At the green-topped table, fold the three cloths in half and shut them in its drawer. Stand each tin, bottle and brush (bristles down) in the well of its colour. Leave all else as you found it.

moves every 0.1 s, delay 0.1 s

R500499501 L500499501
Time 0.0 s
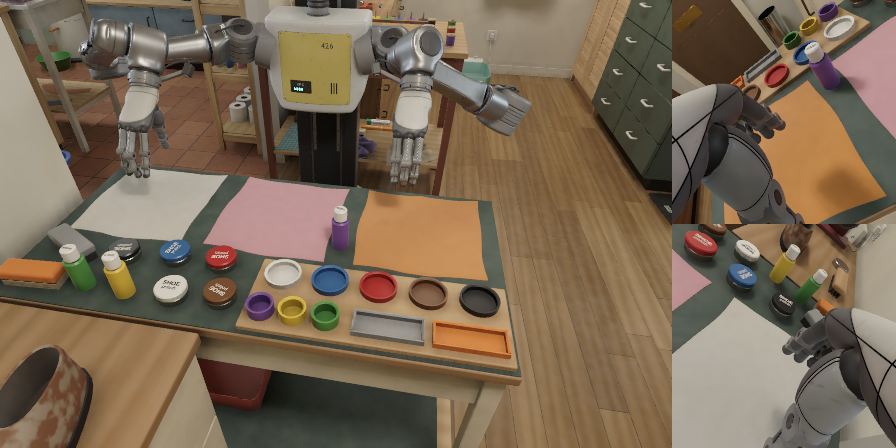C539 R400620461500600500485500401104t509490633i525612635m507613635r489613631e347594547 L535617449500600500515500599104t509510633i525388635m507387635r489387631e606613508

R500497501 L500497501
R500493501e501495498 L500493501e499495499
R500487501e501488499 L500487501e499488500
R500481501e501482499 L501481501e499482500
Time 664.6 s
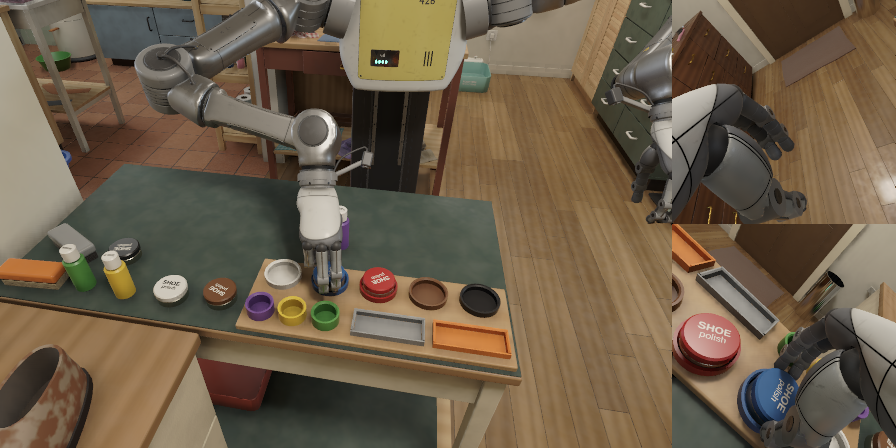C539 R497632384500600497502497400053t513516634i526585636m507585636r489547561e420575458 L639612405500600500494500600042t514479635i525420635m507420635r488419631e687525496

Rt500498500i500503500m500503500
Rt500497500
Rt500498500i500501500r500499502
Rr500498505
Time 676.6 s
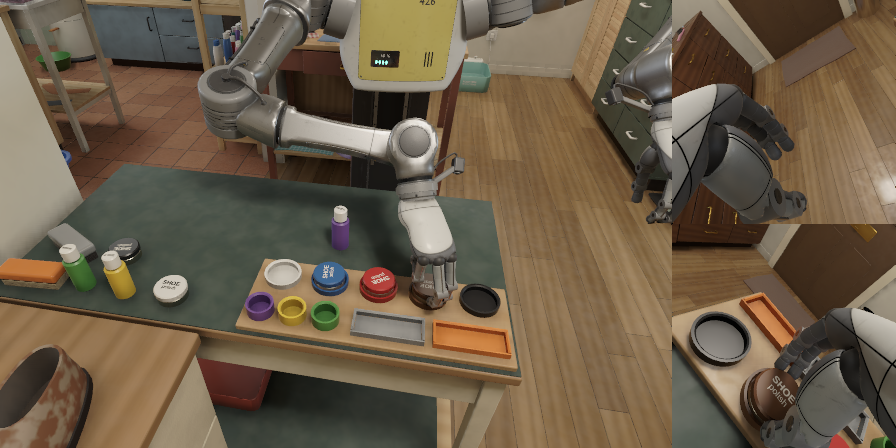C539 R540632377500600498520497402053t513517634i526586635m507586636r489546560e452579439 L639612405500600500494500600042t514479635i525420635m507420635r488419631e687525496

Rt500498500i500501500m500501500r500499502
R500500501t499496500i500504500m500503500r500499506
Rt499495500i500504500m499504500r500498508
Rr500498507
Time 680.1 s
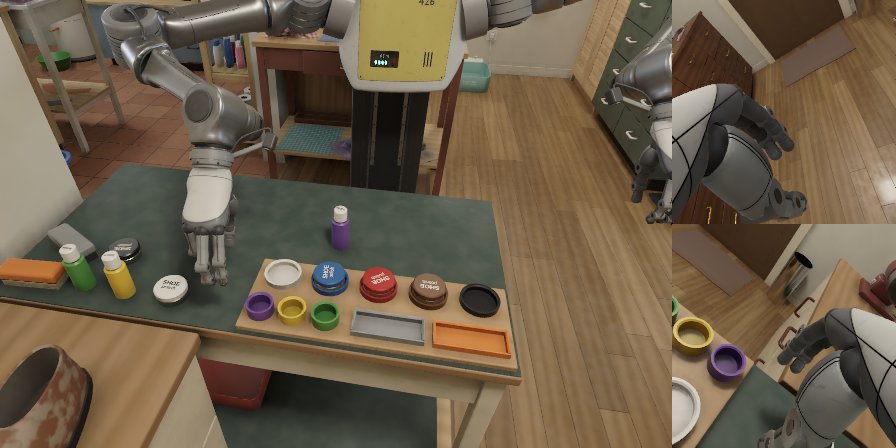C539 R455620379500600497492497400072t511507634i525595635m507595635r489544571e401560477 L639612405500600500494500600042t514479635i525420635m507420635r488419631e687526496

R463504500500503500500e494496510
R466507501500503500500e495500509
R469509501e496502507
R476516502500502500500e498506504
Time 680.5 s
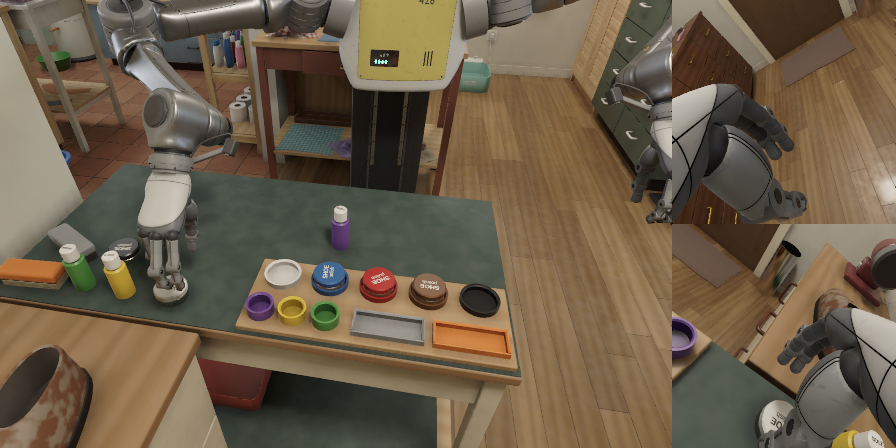C539 R437622378500600498487498401072t511507634i525595635m507595635r489544571e397558483 L638612405500600500494500600042t514479635i525420635m507420635r488419631e687525496

R483520502
R491521501
R497520501
R500515501
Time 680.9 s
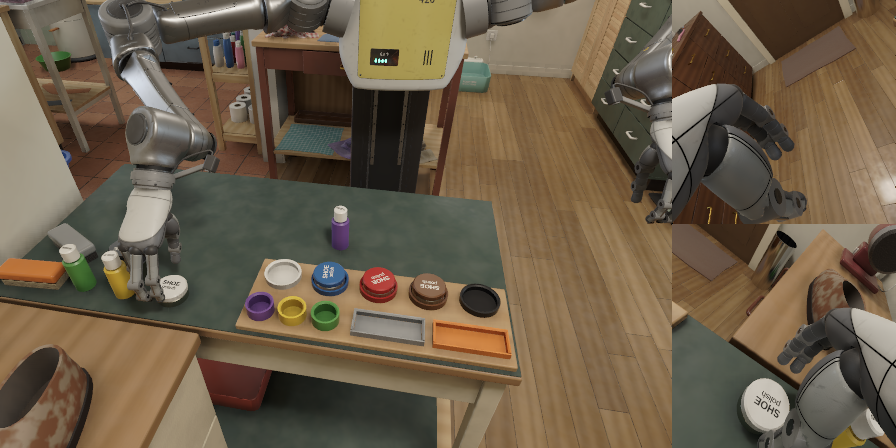C539 R429630379500600498485498401072t511507634i525595635m507595635r489544571e397561485 L638612405500600500494500600042t514479634i525420635m507420635r488419631e687525495

R501511501
R501505501
hold
R500499501
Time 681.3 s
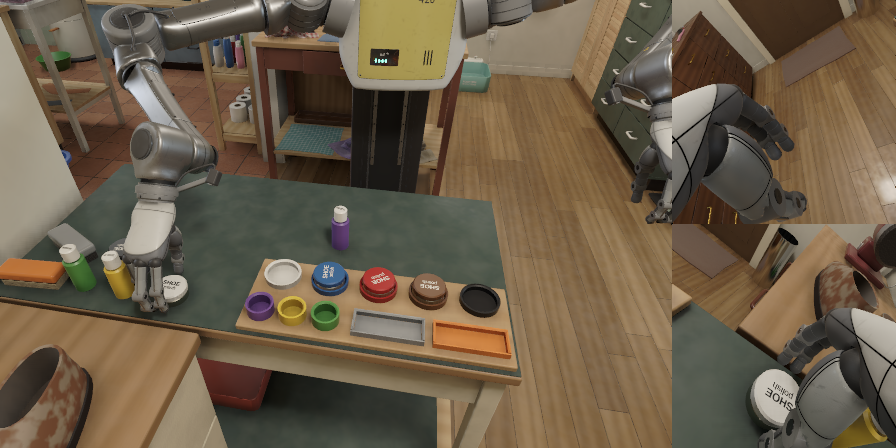C539 R429636379500600498485498401072t511507634i525595635m507595635r489544571e397564484 L638612405500600500494500600042t514479635i525420635m507420635r488419631e687525495

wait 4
R501499500
hold
hold
hold
Rt501503500i500496500m500497500
Rt500502500i500499500m500499500
Rt500508500i500496500m500496500r500500499
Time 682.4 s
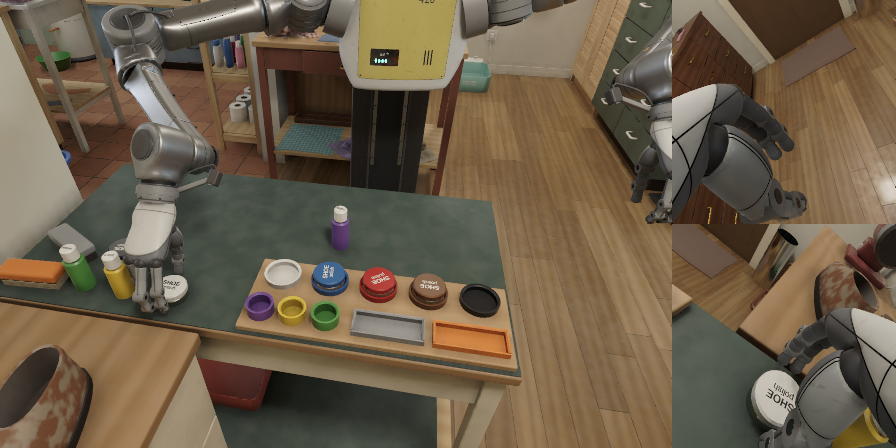C539 R429636378500600498485498401070t512508634i525593635m507594635r489544571e397564484 L638612405500600500494500600042t514479635i525420635m507420635r488419631e687525495

Rt500502500r500500501
Rt500503500i500498500m500498500r500499500
Rt500510499i500494500m500494499r500500498
Rt500502500i500497500m500497500r500500499
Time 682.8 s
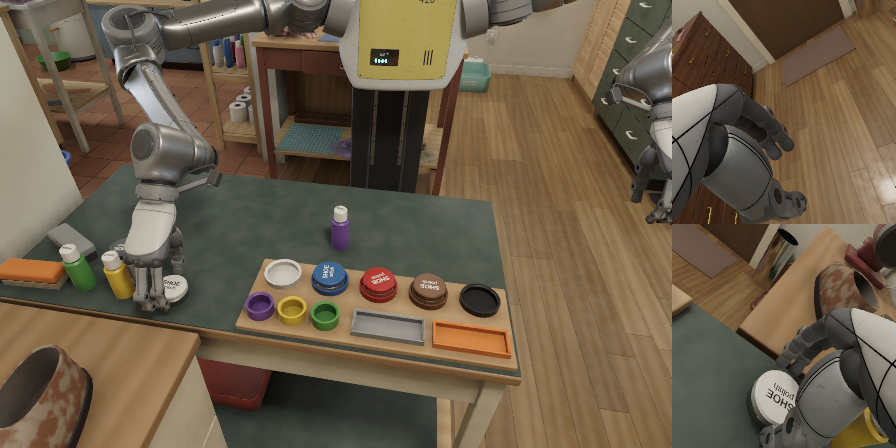C539 R429636378500600498485498401063t512512634i525591635m507591635r489543571e397564484 L638612405500600500494500600042t514479635i525420635m507420635r488419631e687525495

Rt500499500i500495500m500495500r500500501
Rt500502500i500498500m500498500r500500501
Rt501510499i500496500m500496499r500501498
Rt501516498i500494499m500494499r500500497
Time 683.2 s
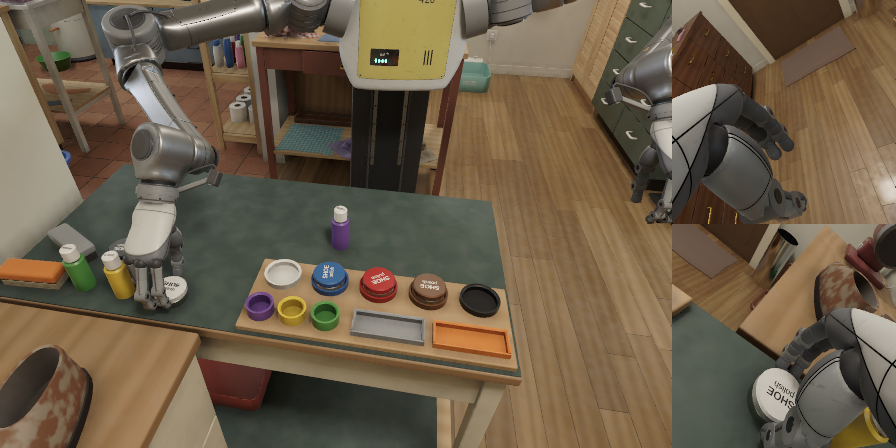C539 R429636378500600498485498401053t513516634i525586635m507586635r489543571e397564484 L638612405500600500494500600042t514479635i525420635m507420635r488419631e687525495

Rt500499500i500499500m500499500r500500501
Rt500505500i500496500m500497500r500500502
Rt501513498i499493499m500494499r500501499
Rt501521496i499490499m500491498r500500497
Rt501520496r500500497
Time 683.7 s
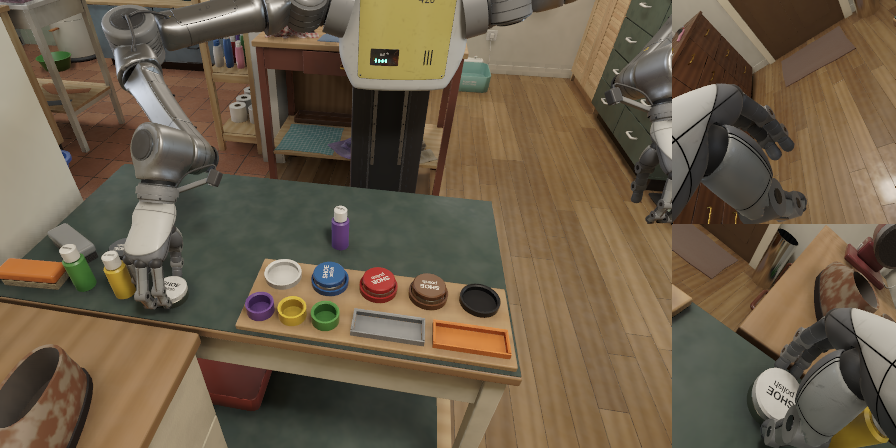C539 R429636378500600498485498401050t513519634i526585635m507585635r489544570e397564484 L638612405500600500494500600042t514479634i525420635m507420635r488419631e687525495

Rt501521496i499489499m500490498r500500497
Rt501520496r500500497
Rt501520496r500500497
Rt501520496r500501497
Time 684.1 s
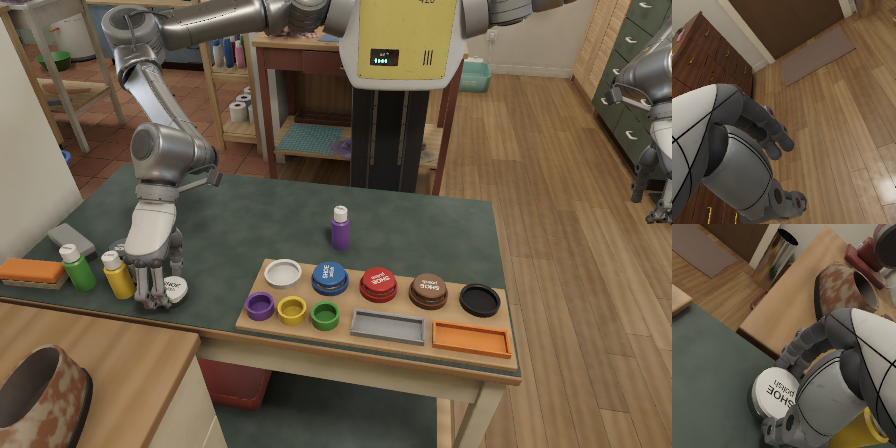C539 R429636378500600498485498401049t514520634i526584636m507584635r489544566e397564484 L638612405500600500494500600042t514479635i525420635m507420635r488419631e687525495

Rt501520496r500501497
Rt501520496r500501497
Rt501520496
R500496501t501520496r500501498
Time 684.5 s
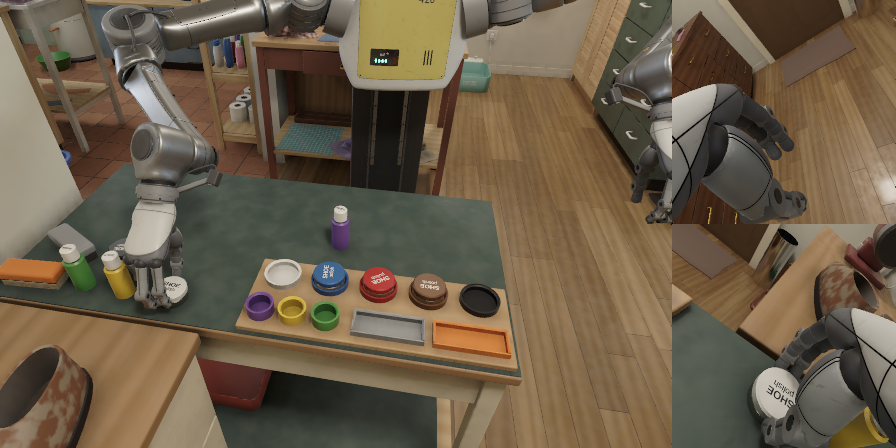C539 R429636378500600498485498401049t514520634i526584636m507584635r489545562e397564484 L638612405500600500494500600042t514479635i525420635m507420635r488419631e687525495

R501492502t501520496
R502486502t501520496r500501499
R503482502t501520496
R510481503t501520496
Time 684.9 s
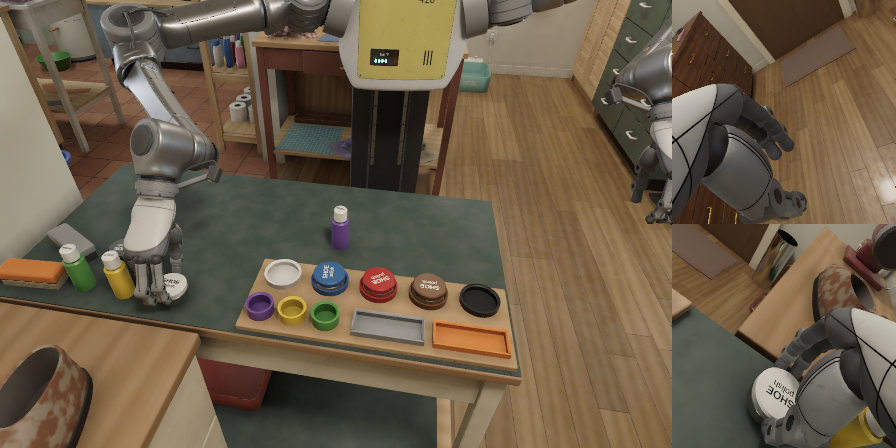C539 R430634379500600498485498401049t514520634i526584636m507584635r489546560e397563485 L638612405500600500494500600042t514479634i525420635m507420635r488419631e687525495

R523481505500499500500t501520496
R534483507t501520496
R538486509500498500500t501520496e505498490
R539490509500497500500t501520496e506498488
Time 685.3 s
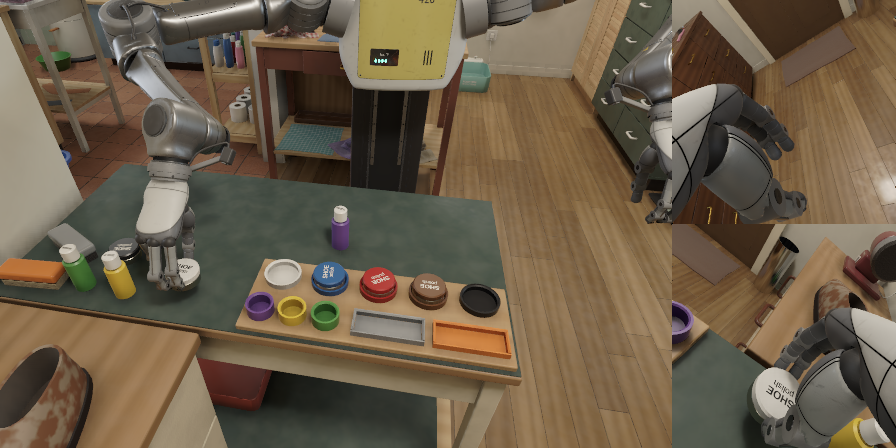C539 R438626380500600497486497401049t514520634i526584636m507584635r489546560e397560484 L638612405500600500494500600042t514479635i525420635m507420635r488419631e687525495

R540493509500497500500t501520496
R541497509500497500500t501520496
R542500509501497500500t501520496
R540503509501497500500t501520496
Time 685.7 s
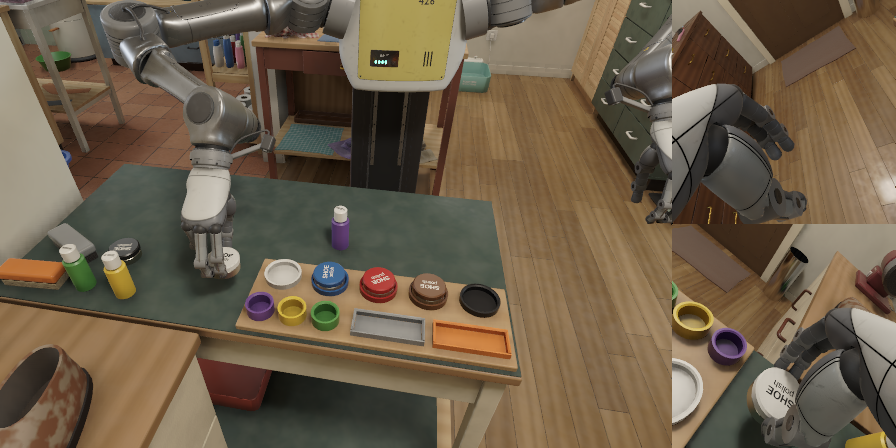C539 R455623384500600497490497401049t514520634i526584636m507584635r489546560e400561479 L638612405500600500494500600042t514479635i525420635m507420635r488419631e687525496

R538506509t501520496
R532507508500498500500t501520496
R525508507t501520496e510511488
R518508505t501520496e508506490
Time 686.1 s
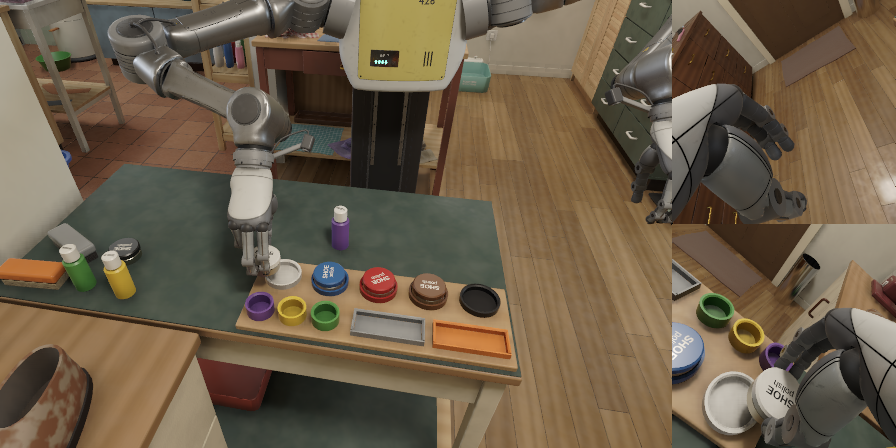C539 R471625387499600497493497400049t514520634i526584636m507584635r489546560e405566472 L639612405500600500494500600042t514479635i525420635m507420635r488419631e687525496

R512506503t501520496e506506493
R507504502t501520496e504506496
Rt501520496
Rt501520496
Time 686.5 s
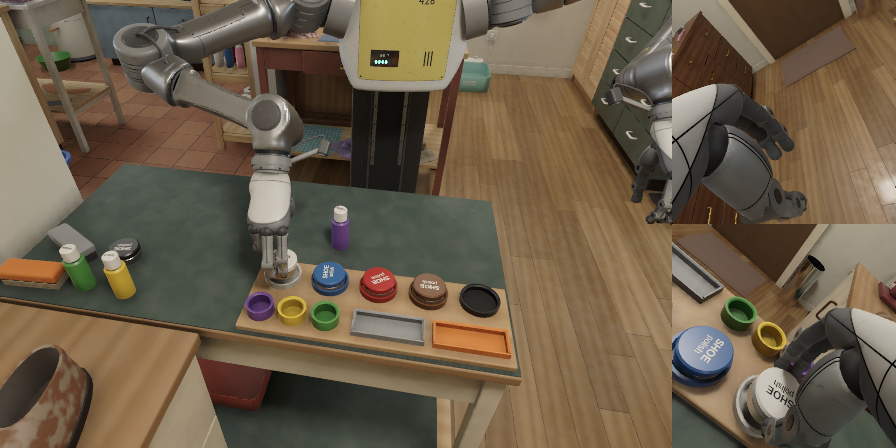C539 R477628388499600497494497400049t514520634i526584636m507584635r489546560e407569469 L639612405500600500494500600042t514479635i525420635m507420635r488419631e687525496

Rt501520496
Rt501520496
R500500501t501520496
R500502501t501520496
R500504501t501520496
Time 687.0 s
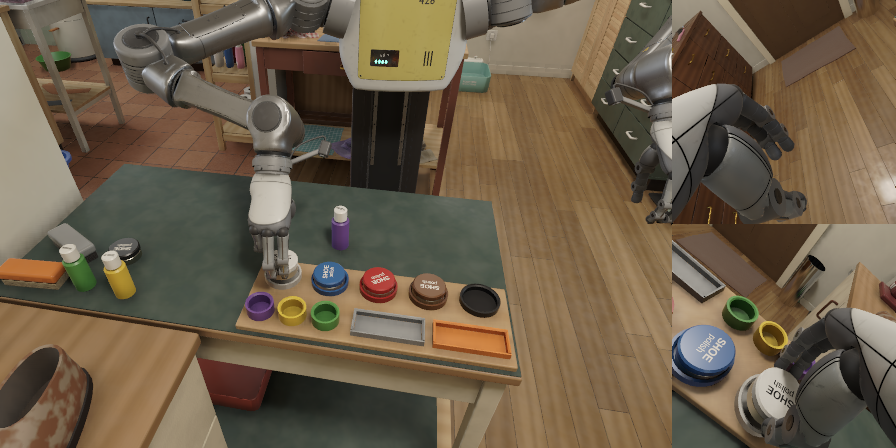C539 R477629388499600498494498400049t514520634i526584636m507584635r489546560e407569469 L639612405500600500494500600042t514479635i525420635m507420635r488419631e687525496

R500505502t501520496
R499505502t501520496
R499504501t501520496
R500503501t501520496
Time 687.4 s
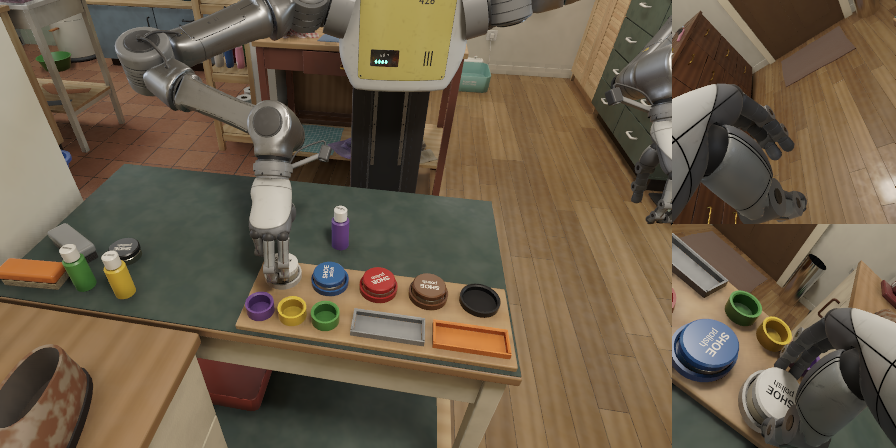C539 R477631389499600498494498400049t514520634i526584636m507584635r489546560e407571470 L639612405500600500494500600042t514479635i525420635m507420635r488419631e687525496

R500502501t501520496
Rt501520496
Rt501520496
Rt501520496
Rt501520496
Rt501520496
R500500501t501510499i499494499m500495499
Rt500499500i500499500m500499500
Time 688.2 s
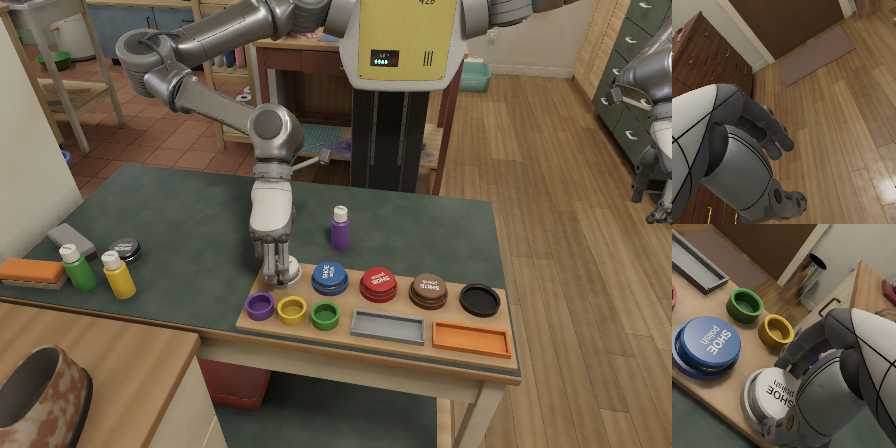C539 R477632389499600498494498400049t514520634i526584636m507584635r489546560e407571470 L639612405500600500494500600042t514479635i525420635m507420635r488419631e687525496

Ri500501500m500501500
hold
Rt500501500i500501500m500501500
Rt500499500i500501500m500501500
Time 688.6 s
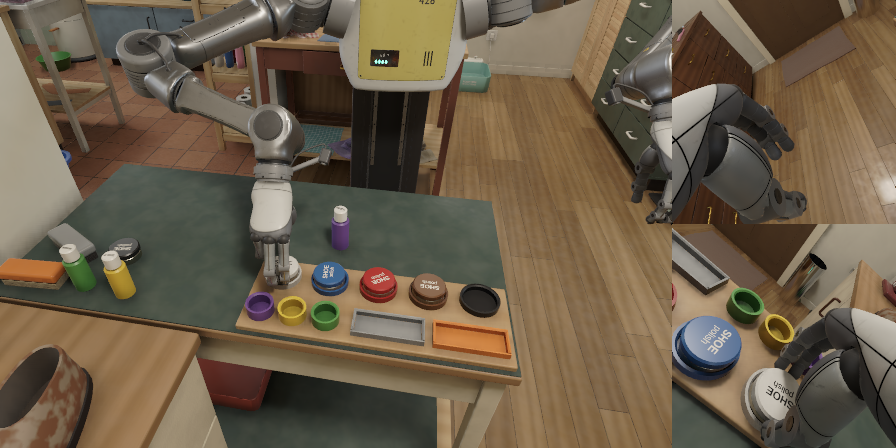C539 R477632389499600498494498400052t513517634i526586636m507586635r489546560e408572470 L639612405500600500494500600042t514479635i525420635m507420635r488419631e687525496

Rt500498500i500503500m500503500
Ri500502500m500502500
Rt499497500i500503500m500503500r500499502
Rt499494500i500505500m500505500r500499505
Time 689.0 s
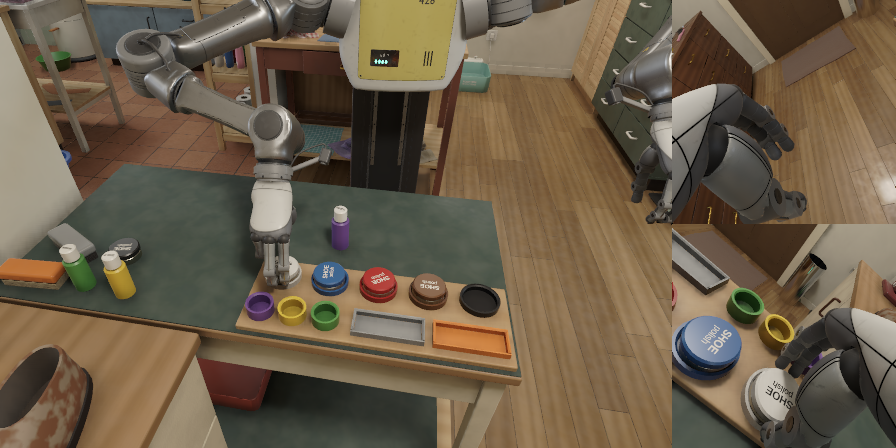C539 R477632389499600498494498400056t513516634i526588636m507588635r489546560e407572470 L639612405500600500494500600042t514479635i525420635m507420635r488419631e687525496

Ri500504500m500504500r500497507
Rm500502500r500498507
Rr500499506
hold
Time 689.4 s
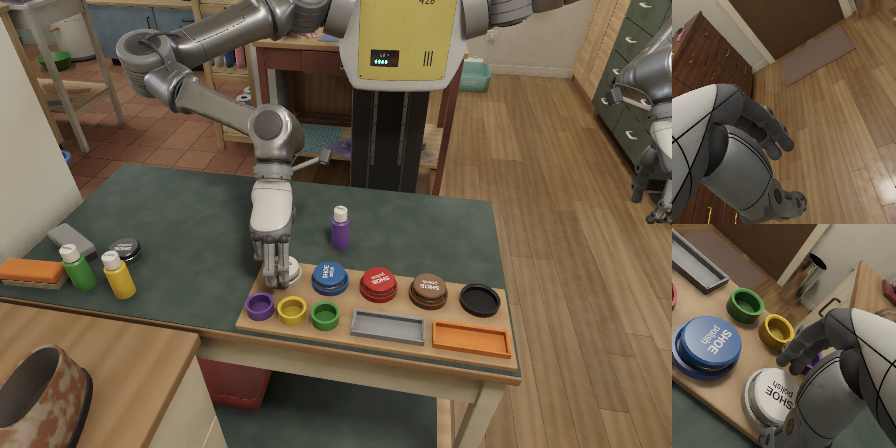C539 R477632389499600498494498400066t512510634i526592636m507592635r489543568e407572470 L639612405500600500494500600042t514479634i525420635m507420635r488419631e687525496

Rr500500502
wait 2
R499494501
R499488501
R498484501
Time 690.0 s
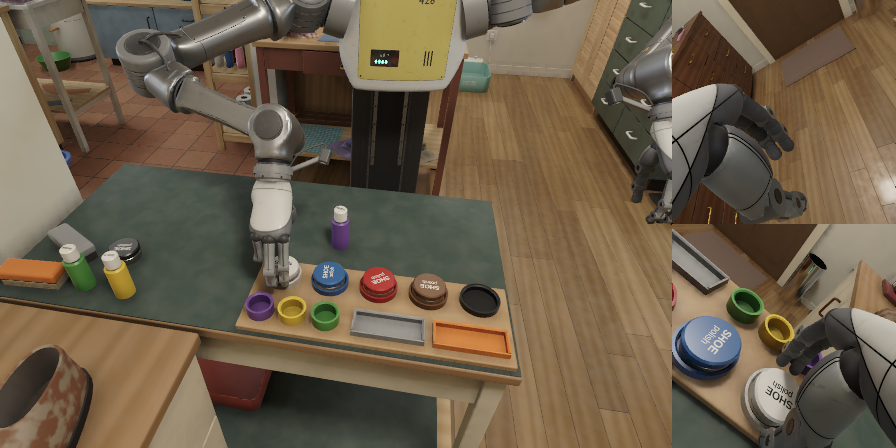C539 R477632389499600498494498400066t512510634i526592636m507592635r489543571e407571470 L639612405500600500494500600042t514479635i525420635m507420635r488419631e687525496

R495481503500499500500t500498500i500502500m500502500
R482481507500497500500
R470483512500495500500t500498500
R463489515500494499500e479477530
